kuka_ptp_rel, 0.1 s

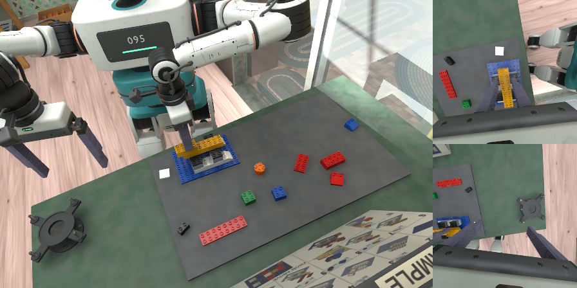R joints 121 29 -103 81 -64 97 -129, 495 -154 237, 0 0 -100, 0 -100 0, 128. L joints 109 31 -99 115 106 -85 4, 373 91 120, 0 0 -100, -98 -22 0, 38. Torso joints 348. Base. Camera 895 177 718, -64 0 -77, 13 99 -10

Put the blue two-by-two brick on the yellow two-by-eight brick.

L: PTP_REL {A1 -0.02, A2 1.39, A3 0.06, A4 -0.46, A5 -0.09, A6 -0.63, A7 -1.98}
